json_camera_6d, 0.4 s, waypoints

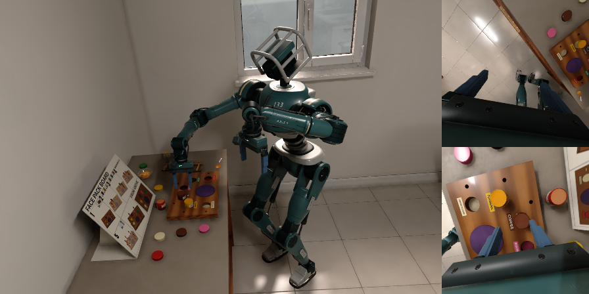R -181 186 1640, 7 97 23, -100 6 4, 58. L 122 61 1268, 9 88 48, -57 -35 75, 110. Base. Camera 1017, -9 -88 -47
{"right": {"position": [-0.181, 0.186, 1.640], "rotation": [-0.026, 0.231, -0.973, -0.997, 0.064, 0.041], "gripper": 0.058}, "left": {"position": [0.122, 0.061, 1.268], "rotation": [-0.820, 0.335, -0.464, -0.566, -0.349, 0.747], "gripper": 0.110}, "base": [0.000, 0.000, 0.000]}

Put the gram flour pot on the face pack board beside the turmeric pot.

{"right": {"position": [-0.232, 0.114, 1.767], "rotation": [-0.025, 0.234, -0.972, -0.997, 0.069, 0.043], "gripper": 0.058}, "left": {"position": [0.122, 0.061, 1.267], "rotation": [-0.820, 0.335, -0.464, -0.566, -0.348, 0.748], "gripper": 0.110}, "base": [0.000, 0.000, 0.000]}
